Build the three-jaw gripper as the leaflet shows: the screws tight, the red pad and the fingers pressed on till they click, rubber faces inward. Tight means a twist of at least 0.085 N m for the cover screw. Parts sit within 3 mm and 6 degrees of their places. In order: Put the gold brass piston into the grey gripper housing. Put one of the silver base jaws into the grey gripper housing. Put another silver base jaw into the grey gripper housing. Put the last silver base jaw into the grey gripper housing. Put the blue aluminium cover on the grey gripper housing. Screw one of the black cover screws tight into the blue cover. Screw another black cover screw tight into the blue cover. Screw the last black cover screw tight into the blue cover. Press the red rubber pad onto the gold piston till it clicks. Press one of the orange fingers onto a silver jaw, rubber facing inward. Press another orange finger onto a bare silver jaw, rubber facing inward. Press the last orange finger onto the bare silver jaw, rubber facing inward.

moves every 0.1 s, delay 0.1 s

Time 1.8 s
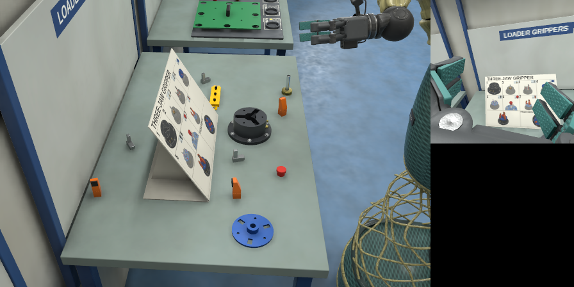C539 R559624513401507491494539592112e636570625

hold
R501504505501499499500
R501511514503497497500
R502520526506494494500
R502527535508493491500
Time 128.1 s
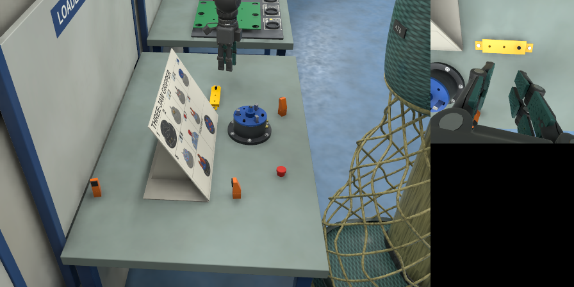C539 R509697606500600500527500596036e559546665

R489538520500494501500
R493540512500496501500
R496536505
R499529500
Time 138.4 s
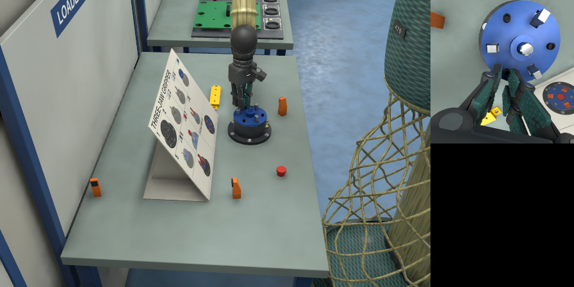C539 R522712567500600500423500436013e531554632

R499499489
R506499486
R510499492
R509499501e503502508
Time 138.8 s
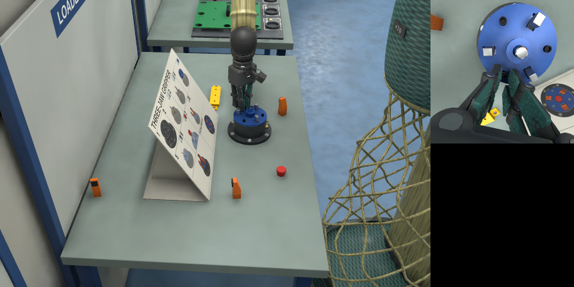C539 R523712564500600501423501436013e530554630

R502499509e506501513
R494499513
R491499508
R491499499
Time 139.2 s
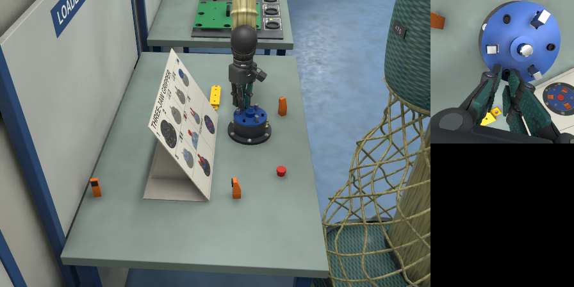C539 R522713567500600500423500436013e531555633

R499499489
R506499486
R510499491
R509499501
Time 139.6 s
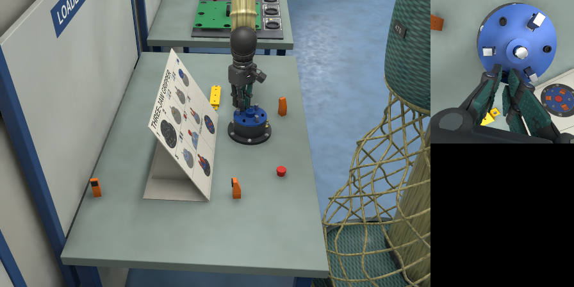C539 R523712564500600501423501436013e530554630

R502500510
R494500514
R491500508
R492500498
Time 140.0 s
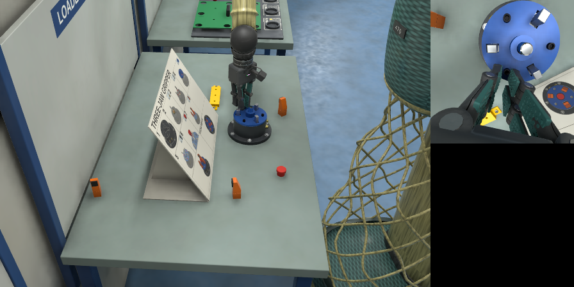C539 R522712567500600500423500436013e531554632

R499500489
R506499485
R510499492
R509499501
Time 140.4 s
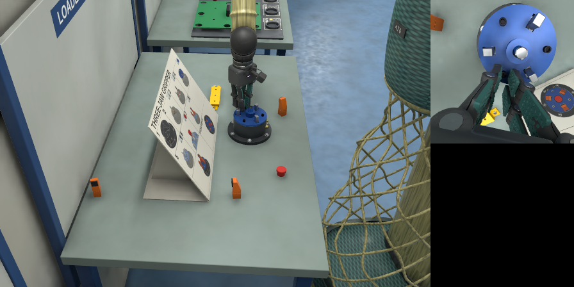C539 R523712564501600501423501436013e530554630

R501500510
R494500514
R493501510
R495503503
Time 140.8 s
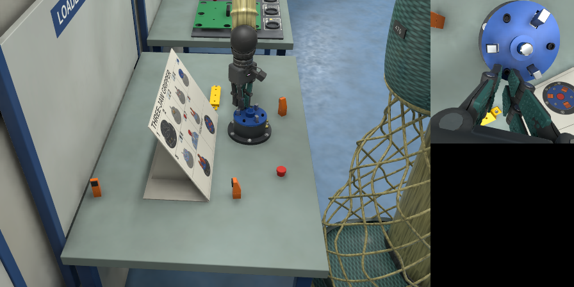C539 R522712567500600500423499437013e531554632

R498502499
hold
hold
hold
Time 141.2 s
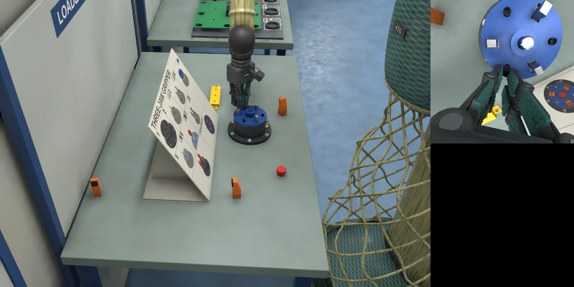C539 R521713567500600500423500437011e531554632

R498500497
R497498494
R501498490
R507499486
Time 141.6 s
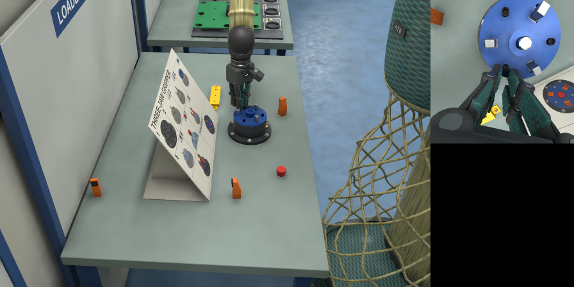C539 R521713567500600501423501436014e531554631

R510499492
R509499501
R501499510
R494500513
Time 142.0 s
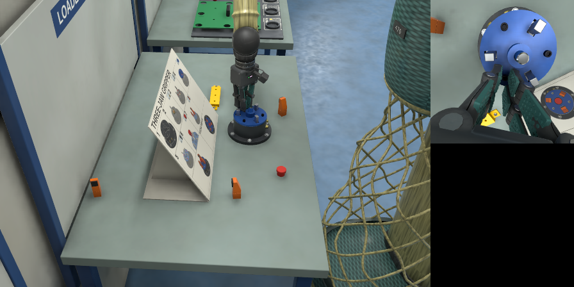C539 R524712565500600500423500436014e530554630

R491500507
R491499498
R499499489e496502494
R506499486
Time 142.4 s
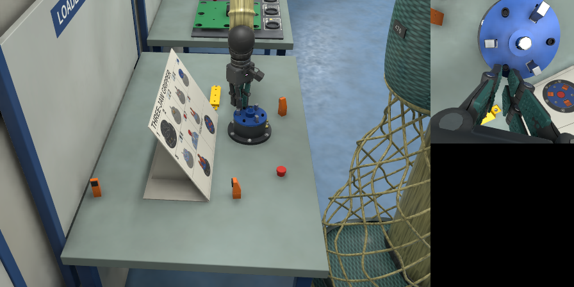C539 R521712567501600501423501436014e531553630

R509499492
R509499501
R502499509
R494500513
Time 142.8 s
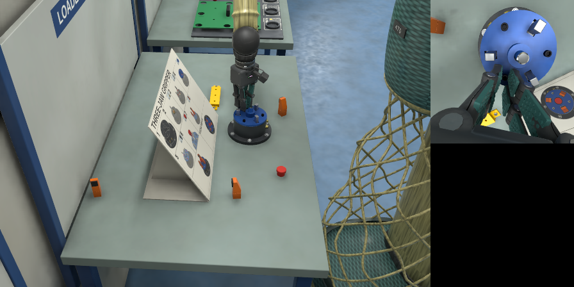C539 R524712565500600500423500436013e530554630

R490501508
R491501498
R499500489
R507500485
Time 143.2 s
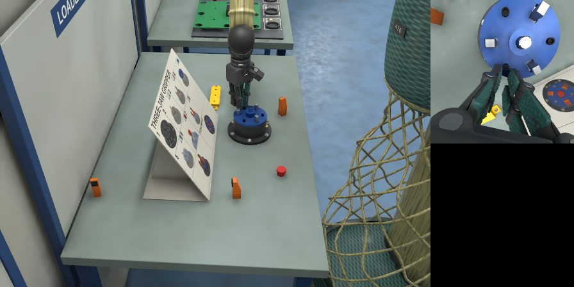C539 R521712567501600500423501436014e531553631

R510500491
R509500501
R501500510
R494500514
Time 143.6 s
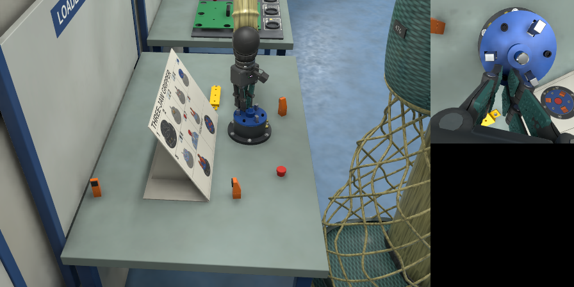C539 R524712565500600500423500436013e530554629

R491501508
R491501498
R499500489
R507500486
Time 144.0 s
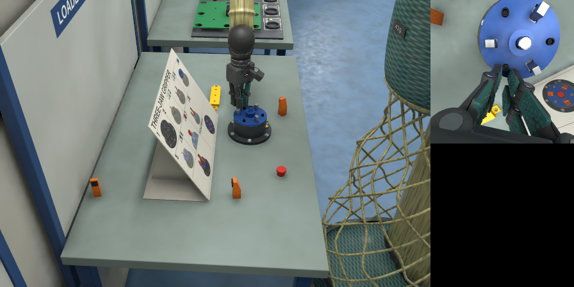C539 R521712567500600500423501436014e531553630

R510500491
R509500501
R501500510
R494500514
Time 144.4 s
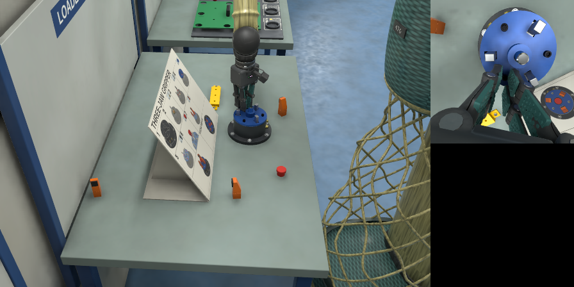C539 R524712565500600500423500436013e530553629

R490501508
R491501498
R499500489
R506499486e496503493
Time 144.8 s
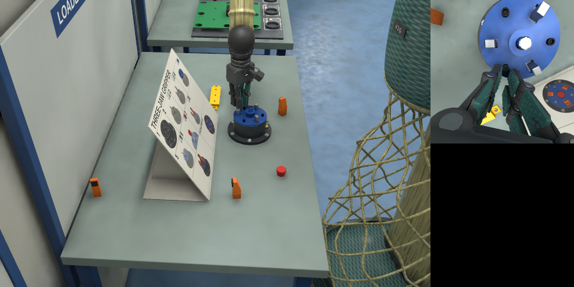C539 R521713567501600500423501436014e531553630

R510499492e500503501
R509500502
R501500509
R494500514
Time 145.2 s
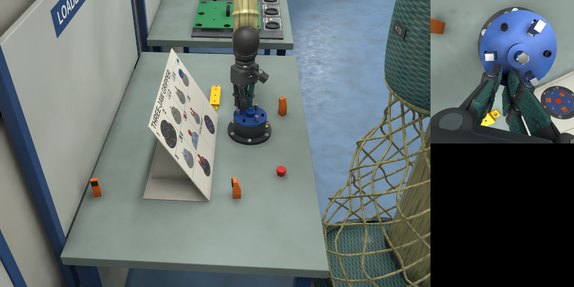C539 R524712565500600500423500436014e530554629

R493500510
R495501503
R498501499
hold
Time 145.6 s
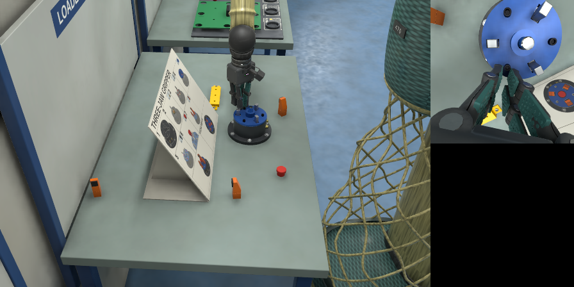C539 R521713568500600500423500436012e531553631

hold
hold
hold
R501500495500481500504
R501500490500461500500
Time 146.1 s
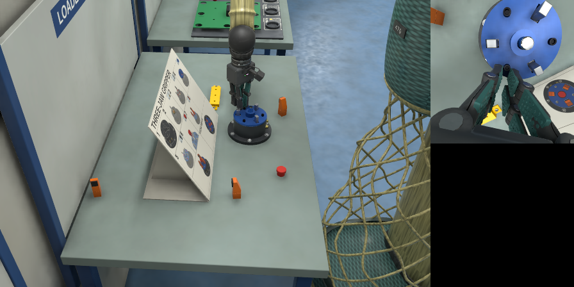C539 R521713567500600500423500436012e531553631

R500499489500455500500
R499499492500458500484
R499500497500474500500
R500500500500491500500
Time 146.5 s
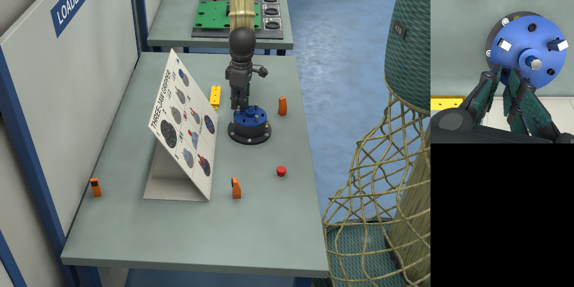C539 R521713564500600500474500404015e528549620

hold
R500500501500504500500
R501500503500522500500
R503500505500540500500e505511525
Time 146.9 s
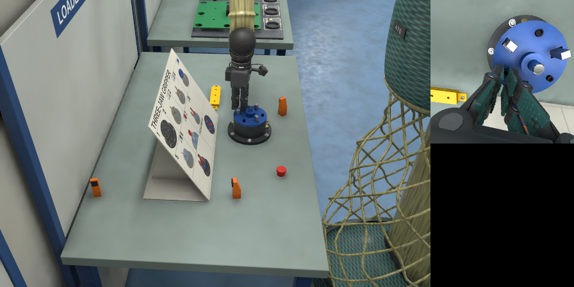C539 R521713563500600500480500402009e528548619

R504500505500548500500e506514529
R505500505500551500500e507515528
R506500503500550500500e507515526
R506500502500546500500e507515524
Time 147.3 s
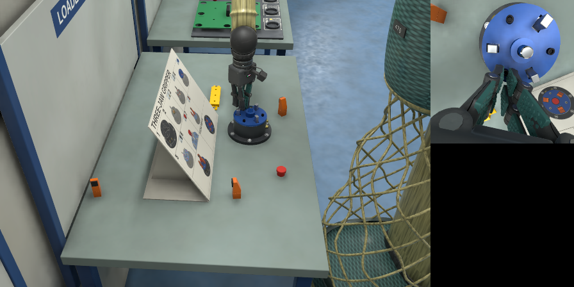C539 R523712566500600500422500437008e531554630

R504500501500529499500
R501500500500510499500
hold
hold
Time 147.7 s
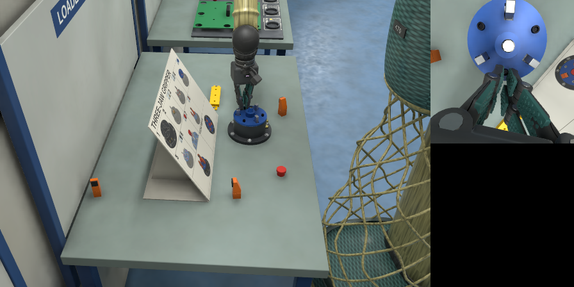C539 R524712567500600500403500477008e532557637

R503500499500521500500
R505500499500539500500
R504500499500529500500
hold
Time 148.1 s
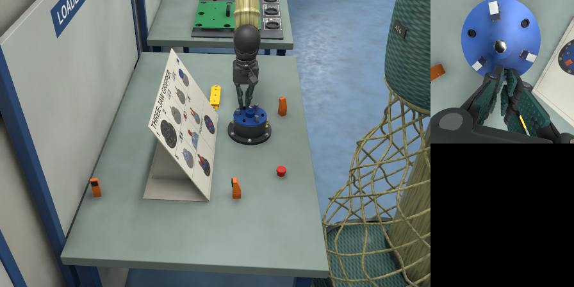C539 R525712567500600500400500506008e533560640

hold
hold
R502501498500521500500
R505501498500539500500e506516518
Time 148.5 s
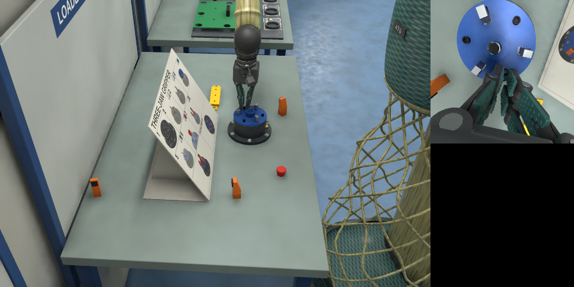C539 R526712567501600501401500515008e534561641

R503501498500528500500
R501501499500510500500
hold
hold
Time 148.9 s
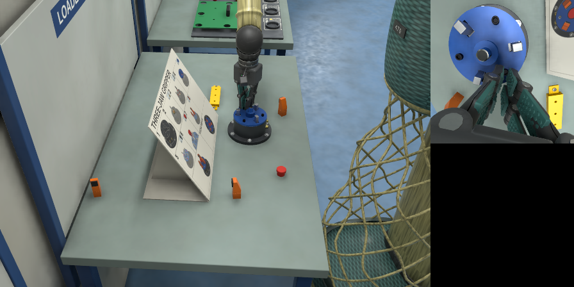C539 R527712566500600500414500551008e535565645

R500500499
hold
hold
hold
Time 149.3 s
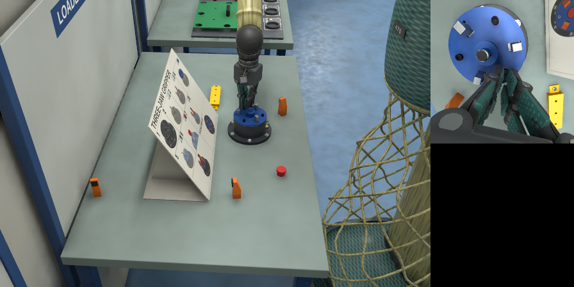C539 R527712566500600501414500551008e535565645

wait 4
R500500499500500500514
R500500499500500500505
hold
hold
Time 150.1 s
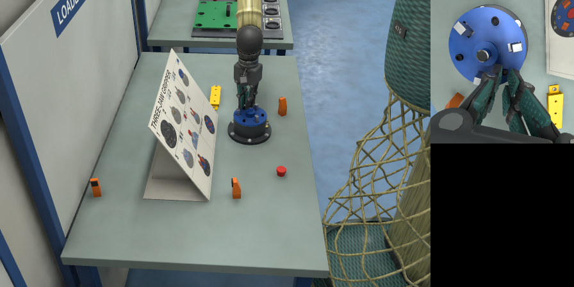C539 R527712566500600501414500551013e535565645

hold
R499499501500487500500
R496499502499467500500
R493500501499455500500
R493500500500451500500
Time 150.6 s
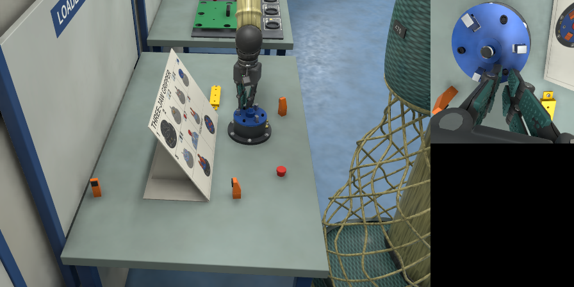C539 R526712566500600500404500529013e534562643

R494500499501450500500e492484476
R494499497500450500500e493485477
R495499497500455500500e494487480
R497499499500474500500
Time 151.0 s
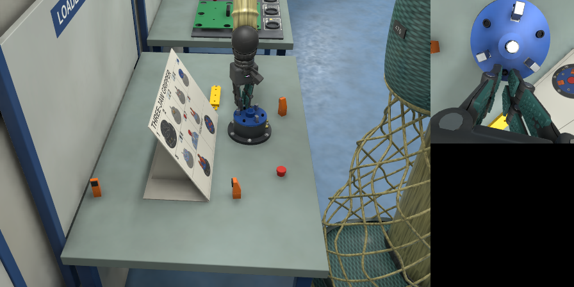C539 R524713566500600500407500464013e531555633

hold
R500500500
hold
hold
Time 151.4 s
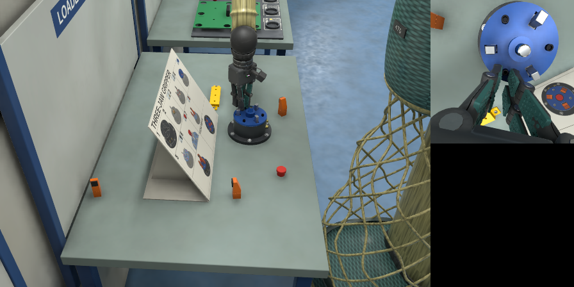C539 R523712566500600500423500436013e531554630

R495499500500500500503
R492499500500500500503
R499500495500500500497
R506500490
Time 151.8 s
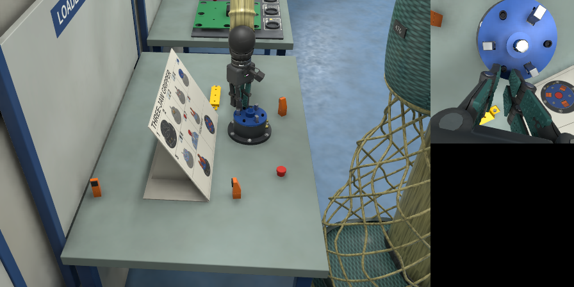C539 R521712566500600500423500436017e531553630

R510500493
R509500500
R502500509
R494500513
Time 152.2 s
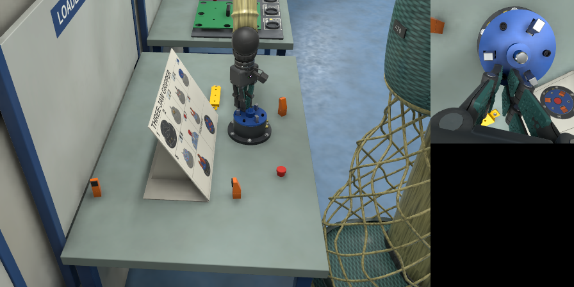C539 R524712564500600500423500436013e530554629

R491500508
R491500498
R499500489
R507499486
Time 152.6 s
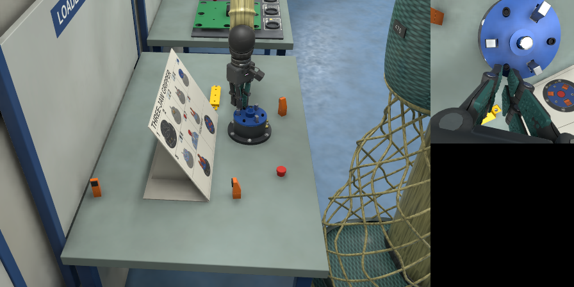C539 R521712567500600500423500436013e531553630

R510499491
R509499501
R502500510
R494500513
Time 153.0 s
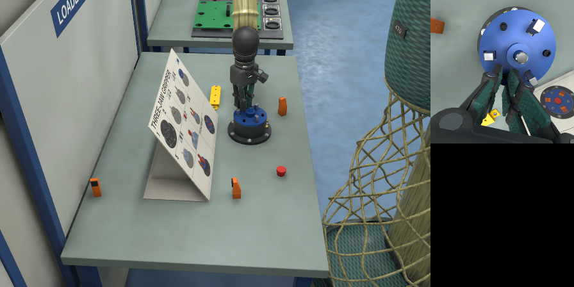C539 R524712565500600500423500436013e530553629

R491501507
R491501498
R499500489
R507499486
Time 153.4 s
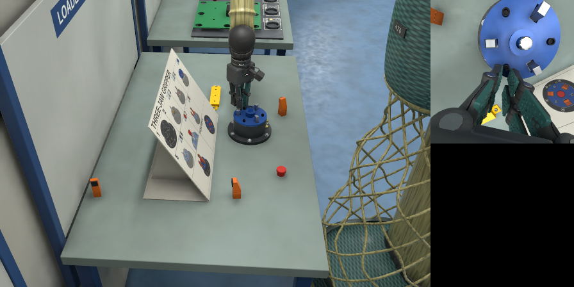C539 R521712567500600500423500436013e531553630

R510499491
R509500500
R502500510
R494500514
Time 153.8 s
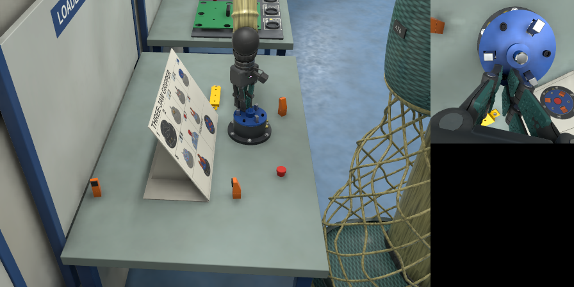C539 R524712564500600501423500436013e530553628

R491500507
R491500498
R499500489
R506500486
